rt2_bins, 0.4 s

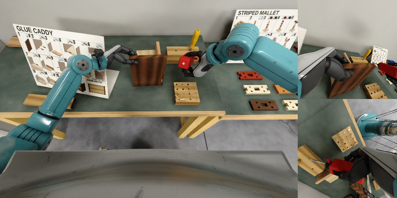R 507 -166 1007, 83 36 -43, -50 11 -86, 35, tips 17 21 124, 25 70 126, 3 71 125. L 527 56 993, -2 -90 -45, -100 0 4, 11, tips 15 -33 124, 20 -59 125, 4 -60 125. Base. Head 0 62. Camera 111 0 1409, 47 0 -88, 0 -100 0

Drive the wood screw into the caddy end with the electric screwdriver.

0 108 132 116 91 115 163 202 128 127 128 128 127 127 128 128 128 128 128 128 128 128 128 255 128 128 128 128 128 128 128 128 128 128 128 128 128 128
